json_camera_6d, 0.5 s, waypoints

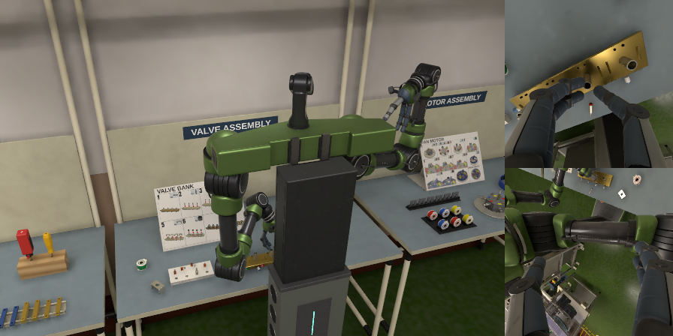R 529 -170 1552, -42 90 12, 63 19 76, 126, tips 0 -75 146, 12 74 147, -12 74 147. L 90 351 1873, 0 88 48, 97 12 -23, 12, tips 0 16 145, 12 -14 146, -12 -14 146. Base. Camera 2111, 0 -88 -48
{"right": {"position": [0.529, -0.170, 1.552], "rotation": [-0.658, -0.391, 0.644, 0.628, 0.187, 0.755], "gripper": 0.126, "thumb": [0.000, -0.075, 0.146], "index": [0.012, 0.074, 0.147], "middle": [-0.012, 0.074, 0.147]}, "left": {"position": [0.090, 0.351, 1.873], "rotation": [0.260, -0.466, 0.846, 0.966, 0.121, -0.230], "gripper": 0.012, "thumb": [0.000, 0.016, 0.145], "index": [0.012, -0.014, 0.146], "middle": [-0.012, -0.014, 0.146]}, "base": [0.000, 0.000, 0.000]}

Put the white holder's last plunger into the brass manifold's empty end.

{"right": {"position": [0.530, -0.170, 1.552], "rotation": [-0.658, -0.391, 0.644, 0.628, 0.186, 0.755], "gripper": 0.126, "thumb": [0.000, -0.075, 0.146], "index": [0.012, 0.074, 0.147], "middle": [-0.012, 0.074, 0.147]}, "left": {"position": [-0.006, 0.341, 1.832], "rotation": [-0.032, -0.480, 0.876, 0.999, -0.020, 0.025], "gripper": 0.015, "thumb": [0.000, 0.017, 0.145], "index": [0.012, -0.015, 0.147], "middle": [-0.012, -0.015, 0.146]}, "base": [0.000, 0.000, 0.000]}
